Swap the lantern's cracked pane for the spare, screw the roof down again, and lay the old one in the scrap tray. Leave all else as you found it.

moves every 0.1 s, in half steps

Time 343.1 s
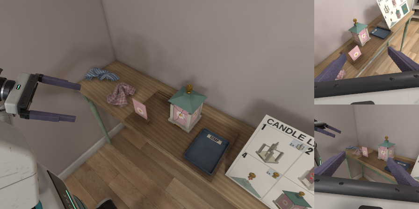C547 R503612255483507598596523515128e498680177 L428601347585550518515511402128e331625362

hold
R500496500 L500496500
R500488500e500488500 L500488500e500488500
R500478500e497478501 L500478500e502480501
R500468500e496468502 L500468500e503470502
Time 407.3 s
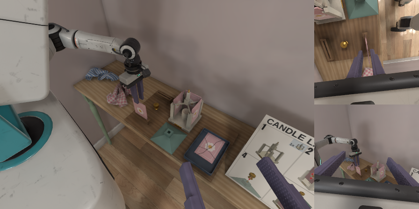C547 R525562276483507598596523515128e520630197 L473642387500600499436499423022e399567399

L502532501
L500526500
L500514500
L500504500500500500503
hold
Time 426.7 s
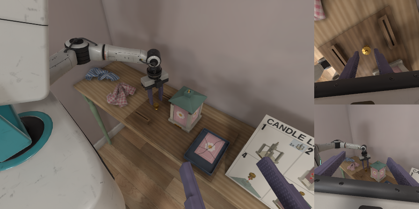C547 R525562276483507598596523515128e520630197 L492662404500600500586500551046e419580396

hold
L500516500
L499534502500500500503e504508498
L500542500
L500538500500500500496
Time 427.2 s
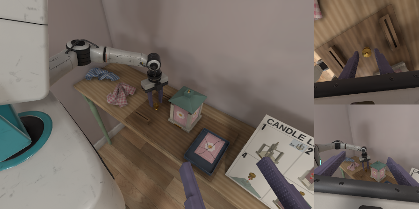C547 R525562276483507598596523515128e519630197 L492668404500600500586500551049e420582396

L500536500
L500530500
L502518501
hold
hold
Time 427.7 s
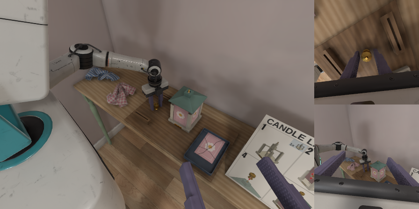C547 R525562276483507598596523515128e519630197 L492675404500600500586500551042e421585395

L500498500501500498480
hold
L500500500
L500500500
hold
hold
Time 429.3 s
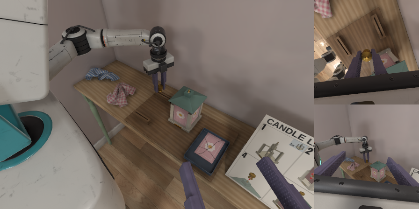C547 R525562276483507598596523515128e519630197 L499636401501600500586499551029e423569396

L550420472
L556428471
L562436468
L566448466
L570466463500500500500
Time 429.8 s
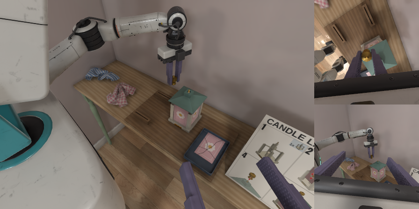C547 R525562276483507598596523515128e519630197 L516618392500600500586500551029e440561388

L572484464
L565496467
L555504473
L539510482
L525514490
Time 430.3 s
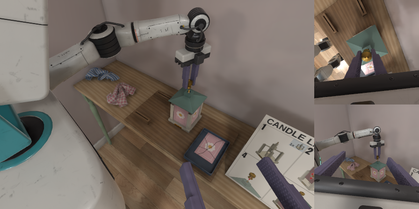C547 R525562276483507598596523515128e519630197 L530618385500600500586500551029e456560375

L512510496
L503504499
hold
hold
hold
L498504499
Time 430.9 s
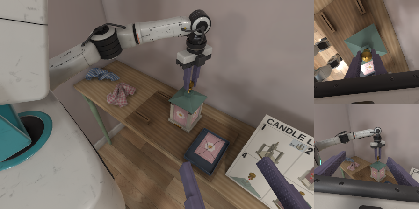C547 R525562276483507598596523515128e519630197 L531620384501600500586499551029e457561373

L497508501
L497510501
L498510499
L500510500
L500510500
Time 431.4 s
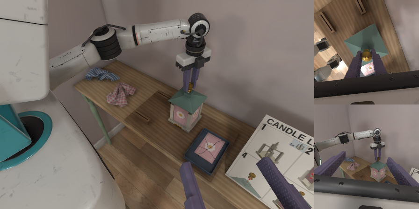C547 R525562276483507598596523515128e519630197 L531622384501600500586499551029e456562375

L500512500
L499510502
hold
L499502502
hold
hold
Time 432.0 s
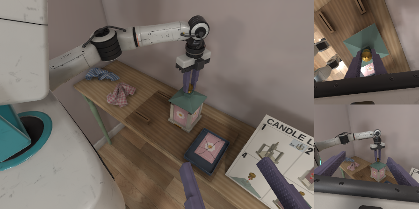C547 R525562276483507598596523515128e519630197 L531624384501600500586500551029e456563375

L499504502500546500500
L499504502500592500500
L499502502500606500500
L499502502500608500500
L499502502500608500500
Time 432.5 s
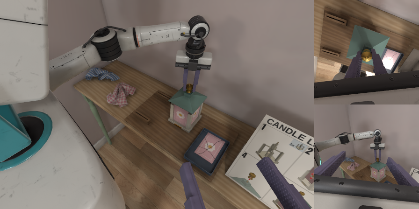C547 R525562276483507598596523515128e519630197 L531624384500600500595499470029e457563375

L499502502500608500500
L499502502500610500500
L499502502500610500500
L497502501500608500500
L497502501500608500500
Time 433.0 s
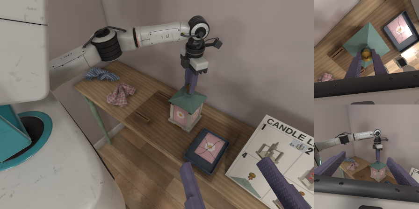C547 R525562276483507598596523515128e519630197 L531624384500600500524500403029e457564375

L497502501500610500500
L497502501500610500500
L497502501500608500500
L497504501500608500500
L497504501500610500500
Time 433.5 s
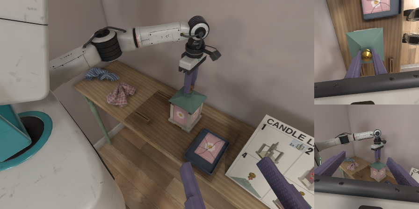C547 R525562276483507598596523515128e519630197 L531624384500600500430500429029e456564375

L499504502500610500500
L499502502502608501500
L498502503502608501500
L498502503500608500500
L498502503500608500500
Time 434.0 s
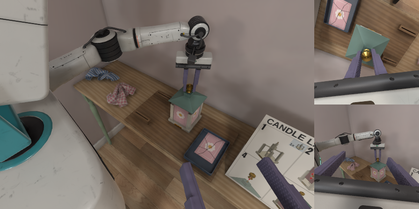C547 R525562275483507598596523515128e519630197 L531624384500600500403500523029e456564375

L499502502500608500500
L499502502500606500500
L499502502500606500500
L499502502500602500514
L499502502500566500512
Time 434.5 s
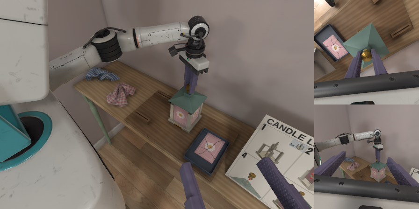C547 R525562276483507598596523515128e519630197 L531624384500600500463500593032e456564375

L499500502500520500500
L500498500500464500500
L501498498500416500500
L501500498500396500500
L500500500500392500500
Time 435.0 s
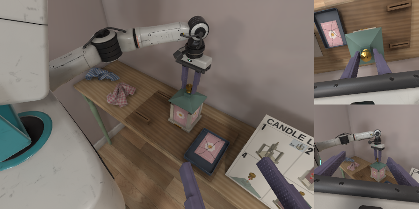C547 R525562276483507598596523515128e519630197 L531624385500600500419500558041e456564375

L500500500500392500500
L501500498500392500500
L501500498500392500500
L500498500500392500500
L500500500500392500500
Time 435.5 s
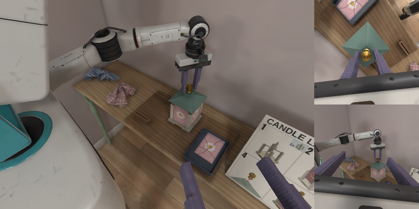C547 R525562276483507598596523515128e519630197 L531624385499600500408499460041e457564375

L500500500500392500500
L500500500500392500500
L500500500500392500500
L500500500500392500500
L500500500500392500500
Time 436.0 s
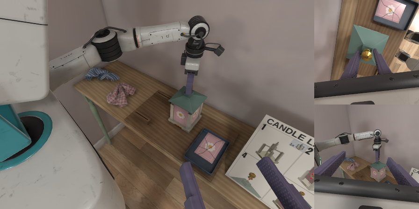C547 R525562276483507598596523515128e519630197 L530624384499600499486499401041e457564375

L500500500500392500500
L500500500500392500500
L500500500500392500500
L500500500500392500500
L500500500502392501500
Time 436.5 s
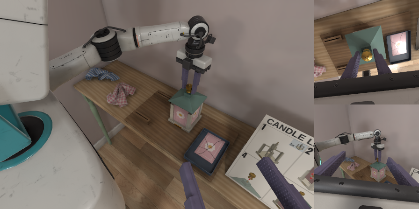C547 R525562276483507598596523515128e519630197 L530624384500600499578499437041e456564375

L500500500502394501500
L500500500500394500500
L500500500500392500500
L500500500500392500500
L500500500500392500500
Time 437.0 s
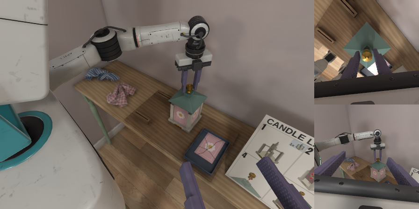C547 R525562276483507598596523515128e519630197 L531624384500600500594500533041e456563375

L500500500500392500500
L500500500500392500500
L500500500500392500500
L500500500500398500482e498490499
L499500502500434500500
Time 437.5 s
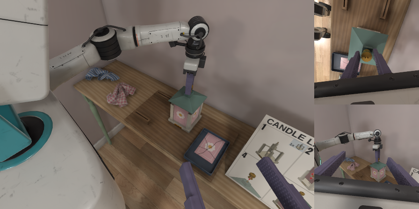C547 R525563276483507598596523515128e520630197 L531624384500600501526499597041e456562375

L500498500500472500500
L500500500
hold
L499500502500500500500
hold
L499500502500500500494
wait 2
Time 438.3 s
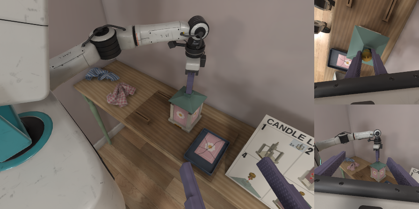C547 R525562276483507598596523515128e520630197 L531624384500600500520500598029e456562375

L499500502500546500500
L499500502500590500500
L499500502500606500500
L499500502500608500500
L500500500500608500500
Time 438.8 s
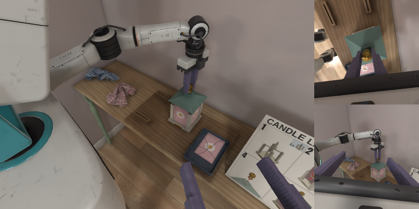C547 R525562276483507598596523515128e520630197 L531624384501600500575500567029e456562375

L500500500500608500500
L500500500500608500500
L498500499500608500500
L497500501500608500500
L497500501500608500500
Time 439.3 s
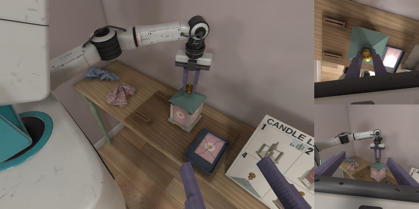C547 R525563276483507598596523515128e520630197 L531624384500600499592499461029e456563375

L497500501500608500500
L497502501500608500500
L497502501500608500500
L497502501500608500500
L497502501500608500500
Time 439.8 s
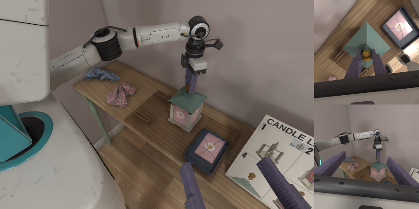C547 R525562276483507598596523515128e520630197 L531624384500600499515499401029e457563375

L497502501500608500500
L497502501500608500500
L496502502500608500500
L496502502500608500500
L496502502502608501500
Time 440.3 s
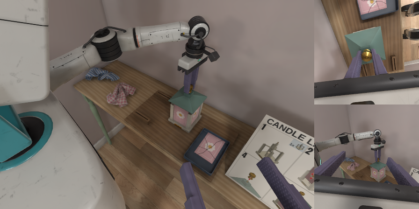C547 R525562276483507598596523515128e520630197 L531624384500600500430500429029e456564375

L496502502502608501500
L498502503500608500500
L498502503500608500500
L498502503500608500500
L498502503500608500500
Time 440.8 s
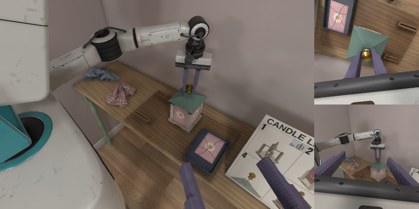C547 R525562276483507598596523515128e520630197 L531624384500600500403500523029e457564375

L498502503500608500500
L499502502500608500500
L499502502501600498514
L499500502500566500512
L501500503500522500500
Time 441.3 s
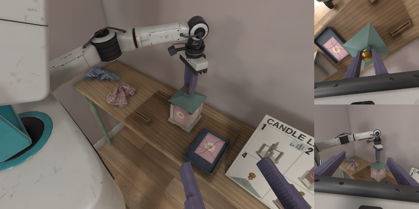C547 R525562276483507598596523515128e520630197 L531624384500600500466500594041e456564375

L503500499500462500500
L501500498500414500500
L500500500500396500500
L500500500500394500500
L500500500500392500500
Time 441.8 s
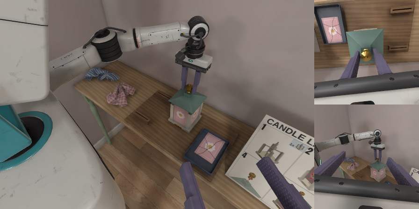C547 R525562276483507598596523515128e520630197 L531624385500600500419500558041e457564375

L500500500500392500500
L500500500500392500500
L500500500500392500500
L500500500500392500500
L500500500500392500500
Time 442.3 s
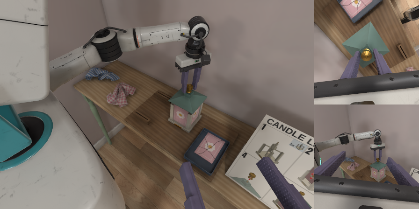C547 R525562276483507598596523515128e520630197 L531624385499600500408499460041e457564375

L500500500500392500500
L500500500500392500500
L500500500500392500500
L501500498500392500500
L501500498500392500500
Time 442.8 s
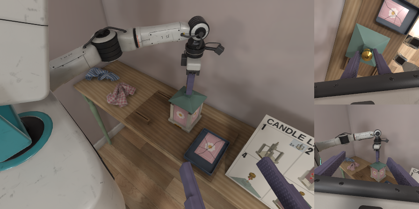C547 R525562276483507598596523515128e520630197 L530624385499600499486499401041e457564374

L500500500500392500500
L500500500500392500500
L500500500500392500500
L500500500500394500500
L500500500500394500500
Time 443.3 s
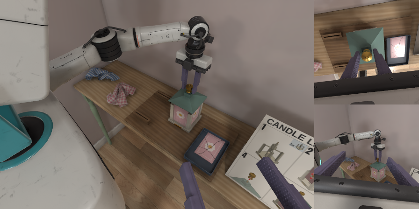C547 R525562276483507598596523515128e520630197 L531624384500600499578499437041e456564375

L500500500502392501500
L500500500502392501500
L500500500500392500500
L500500500500392500500
L500500500500392500500
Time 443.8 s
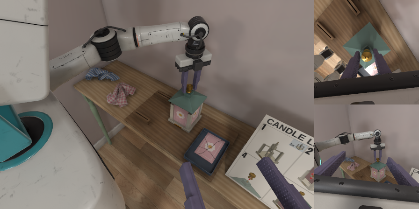C547 R525562276483507598596523515128e520630197 L531624384500600500590500543041e456563375

L500500500500392500500
L499500502500392500500
L500500500500400500482
L500500500500434500500
L500500500500472500500
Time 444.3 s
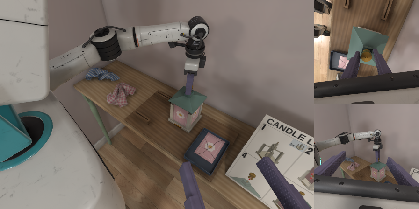C547 R525562276483507598596523515128e520630197 L531624384500600501523499597041e456563375

L500500500500492500500
hold
hold
L500500500500500500494
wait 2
L499500502500546500500
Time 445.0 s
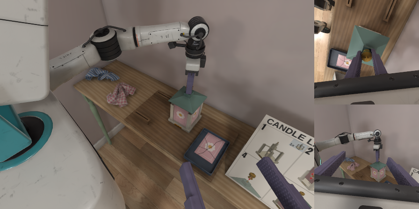C547 R525562276483507598596523515128e520630197 L531624384500600500524499597029e456563375

L499500502500592500500
L500500500500606500500
L500500500500606500500
L500500500500608500500
L500500500500608500500
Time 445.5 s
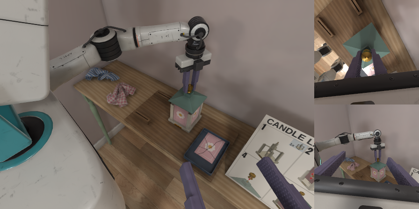C547 R525562276483507598596523515128e520630197 L531625384501600500591499541029e456563375

L500500500500608500500
L498500499500608500500
L498500499500608500500
L497500501500608500500
L497500501500608500500
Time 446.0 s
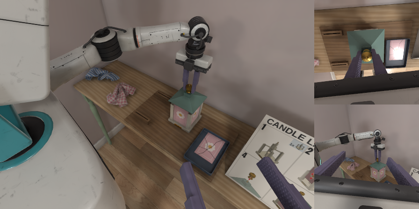C547 R525563276483507598596523515128e520630197 L531625384500600500576499435029e456564375

L497500501500608500500
L497500501500608500500
L497500501500608500500
L497500501500608500500
L497500501500608500500
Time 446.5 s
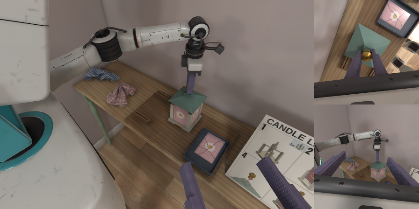C547 R525562276483507598596523515128e520630197 L531625384500600499484499401029e457564375

L497500501500608500500
L497500501500608500500
L496500502500608500500
L498500503500608500500
L498500503502608501500
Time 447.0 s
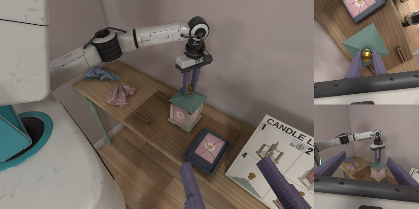C547 R525562276483507598596523515128e520630197 L531625384500600500407500463029e457564375

L498500503502608501500
L499500502500608500500
L499500502500608500500
L499500502500608500500
L499500502500608500500
